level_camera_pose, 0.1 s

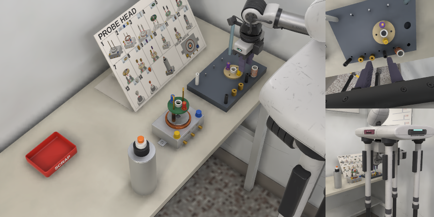R 261 1141 1180, 0 100 0, 63 0 77, 34. Base. Camera 1258, -1 76 65, 100 1 0
R565785545500600500563500577034 B500500500

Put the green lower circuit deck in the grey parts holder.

R558777540500600500559500581066
